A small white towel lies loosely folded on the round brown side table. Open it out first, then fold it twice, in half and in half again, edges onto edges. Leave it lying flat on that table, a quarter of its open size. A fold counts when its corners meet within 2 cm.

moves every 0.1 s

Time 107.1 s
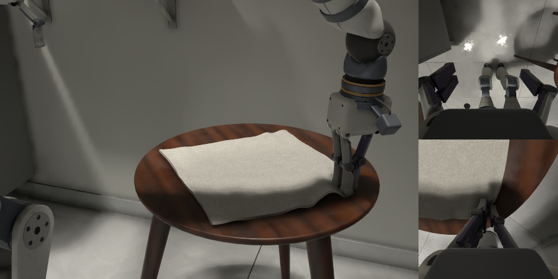C524 R556596420496600499595505531005e513493405 L395556499500600500594500467120e337472520

R497482498502501497500
R492473497502501496500
R486468497502500495500
R481465494503500495500e478495442
R475464492503501495500e474494446
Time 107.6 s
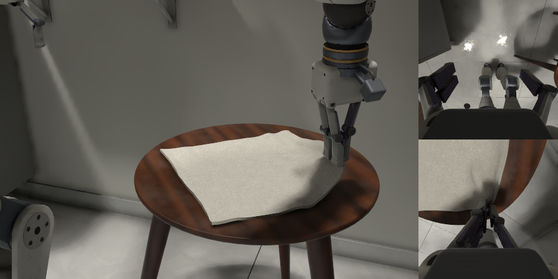C524 R550580419505600503595494530005e507488380 L395556499500600500594500467120e337472520

R468465488502501495500
R461469487502500494500
R455475485503500495500
R451483485503500495500
R449493484502501495500
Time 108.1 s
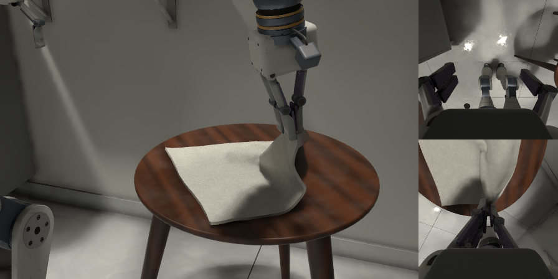C524 R528567412517598508594481530004e489483356 L395556499500600500594500467120e337472520

R448503483502501495500e460495472
R453514485502500496500e468497480
R459523487503500496500e480495490
R469529490503500495500e491498496
R478531493503500495500e490513495
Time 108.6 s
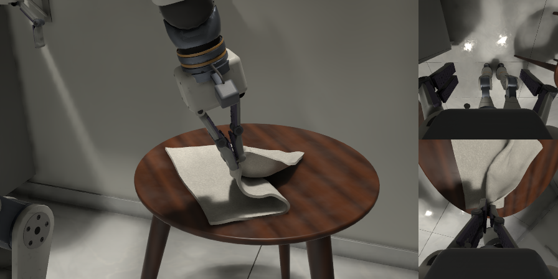C524 R507577405526596513591471528004e475481347 L395556499500600500594500467120e337472520

R486530496502500495500
R492526498502500496500
R497515499501500497500
R499505499
hold
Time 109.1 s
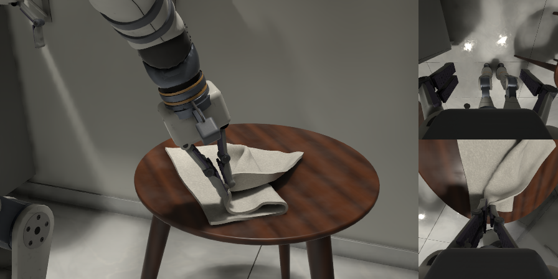C524 R504586405531594515590466527004e470491345 L395556499500600500594500467120e337472520

R500500500
R500501500
R499506498
R498511496
R497514495
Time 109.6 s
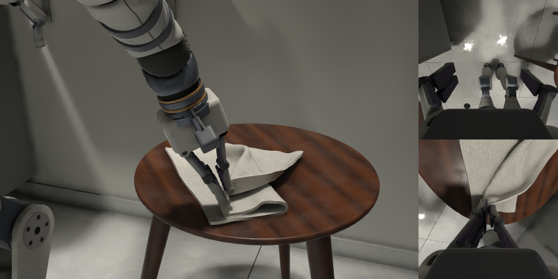C524 R504589404531594515590466527004e470492345 L395556499500600500594500467120e337472520

R497514495500500500514
R498509496
hold
hold
R500500500
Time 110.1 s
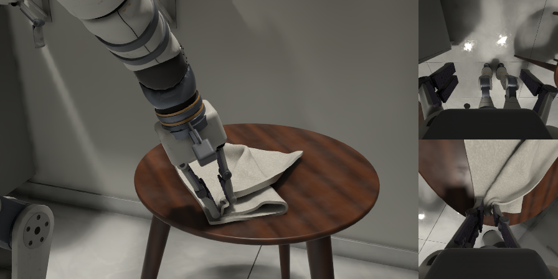C524 R503593402531594515590466527018e469494345 L395556499500600500594500467120e337472520

hold
R500500500500500500518
R499498500
R497495499500500500516
R496495498
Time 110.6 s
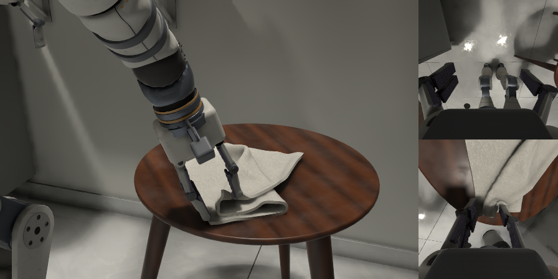C524 R502591402531594515590466527045e468494345 L395556499500600500594500467120e337472520

R496496499e500492498
R498498500
R499499500
hold
hold
R495492499500500500503
